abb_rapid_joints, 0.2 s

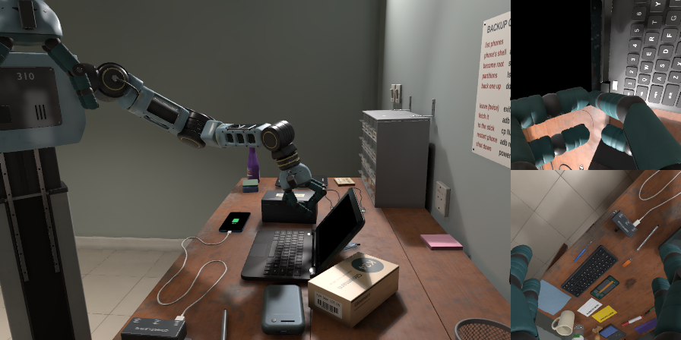R joints 116 -10 -106 32 -59 101 131, 551 19 409, 0 0 -100, 0 100 0, 112, tips 19 -66 131, 19 66 131, -19 66 131, -19 -66 131. L joints 10 55 2 76 42 -75 33, 475 606 86, 25 25 -93, -67 -66 -36, 0, tips 1 0 132, 19 -13 105, -19 -13 106, -19 13 106. Torso joints 720. Camera 1145 -33 416, -80 56 -22, 58 81 -4
T_ROB_R: MoveAbsJ [116.2,-10.1,-106.5,32.1,-58.7,101.2,131.5], vmax, fine, tool0;
T_ROB_R: g_MoveTo 111.7;
T_ROB_R: Set_thumb [18.6,-65.8,131.2];
T_ROB_R: Set_index [18.6,65.7,131.2];
T_ROB_R: Set_middle [-18.6,65.7,131.2];
T_ROB_R: Set_ring [-18.6,-65.7,131.2];
T_ROB_L: MoveAbsJ [9.9,54.5,1.8,75.6,41.6,-75.0,33.1], vmax, fine, tool0;
T_ROB_L: g_MoveTo 0.0;
T_ROB_L: Set_thumb [1.3,0.0,132.3];
T_ROB_L: Set_index [18.6,-12.7,105.3];
T_ROB_L: Set_middle [-18.6,-12.9,105.6];
T_ROB_L: Set_ring [-18.6,12.6,105.7];
Set_torso [720.0];

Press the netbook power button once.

T_ROB_L: MoveAbsJ [9.5,53.9,1.6,73.1,42.4,-74.1,31.4], vmax, fine, tool0;
T_ROB_L: Set_thumb [1.2,-0.6,132.4];
T_ROB_L: Set_index [18.6,-13.4,105.5];
T_ROB_L: Set_middle [-18.6,-13.2,105.2];
T_ROB_L: Set_ring [-18.6,13.0,106.3];
